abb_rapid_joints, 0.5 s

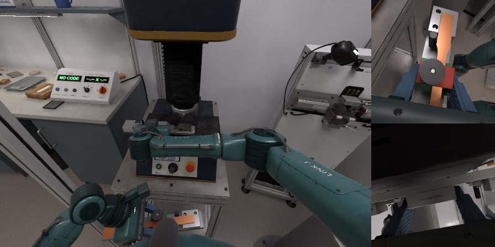R joints 67 1 -90 81 3 -89 -86, 587 48 183, 89 -15 -43, 16 99 1, 62. L joints 1 29 -30 130 54 -84 -41, 280 51 82, 0 -62 -78, -100 0 0, 44. Torso joints 497. Base. Head -6 40. Camera 116 -8 584, 76 -8 -64, -10 -99 0
T_ROB_R: MoveAbsJ [67.2,1.0,-90.3,81.1,2.9,-88.6,-85.7], vmax, fine, tool0;
T_ROB_R: g_MoveTo 61.9;
T_ROB_L: MoveAbsJ [0.5,29.1,-29.8,130.2,54.0,-84.4,-41.3], vmax, fine, tool0;
T_ROB_L: g_MoveTo 43.9;
Set_torso [496.9];
Set_base [0.0,0.0,0.0];
Set_head [-5.9,40.1];

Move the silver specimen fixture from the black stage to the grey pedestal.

T_ROB_R: MoveAbsJ [66.5,18.1,-92.4,108.8,1.3,-100.0,-82.8], vmax, fine, tool0;
T_ROB_R: g_MoveTo 52.1;
T_ROB_L: MoveAbsJ [0.5,29.4,-29.4,131.0,54.6,-84.5,-41.0], vmax, fine, tool0;
T_ROB_L: g_MoveTo 4.1;
Set_base [-0.1,0.2,0.0];
